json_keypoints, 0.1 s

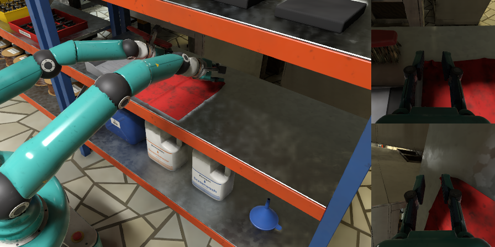R 845 -233 684, 85 -12 -50, -52 -30 -80, 28. L 864 23 673, 91 -8 -41, -9 -100 0, 30. Camera -11 -795 1278, 59 50 -63, 65 -76 0
{"right": {"points": [742.6, -218.0, 744.9, 857.7, -225.6, 703.7, 832.8, -240.3, 665.1]}, "left": {"points": [755.3, 33.4, 722.9, 861.9, -1.8, 673.4, 866.4, 48.3, 673.3]}}

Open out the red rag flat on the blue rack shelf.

{"right": {"points": [747.9, -220.3, 744.6, 861.8, -221.7, 699.6, 839.2, -251.9, 669.4]}, "left": {"points": [755.2, 37.1, 722.4, 862.4, 3.2, 673.4, 866.5, 53.3, 673.5]}}
